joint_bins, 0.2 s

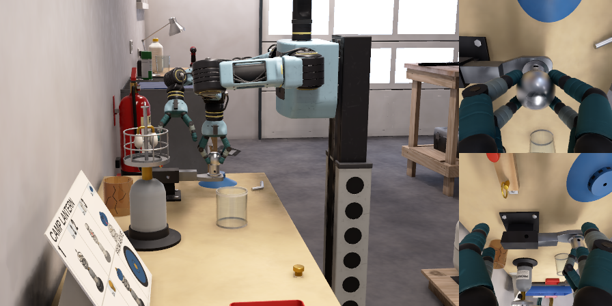R joints 60 63 -66 104 -83 76 33, 461 -211 177, -1 42 -91, -100 -4 0, 112, tips 19 -66 131, 19 66 131, -19 66 131, -19 -66 131. L joints 88 4 -106 103 -96 74 -77, 330 -68 129, 1 -1 -100, -100 -6 -1, 30, tips 19 23 130, 19 -23 131, -19 -21 131, -19 22 130. Torso joints 722. Base. Camera 369 1998 614, -4 -97 -22, -100 4 0

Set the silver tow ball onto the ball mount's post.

128 128 128 128 128 128 128 255 128 128 128 128 128 128 128 128 128 128 128 128 128 128 128 127 128 128 128 34 128 128 128 129 128 128 128 128 128 128 128 127 128 128 128 128
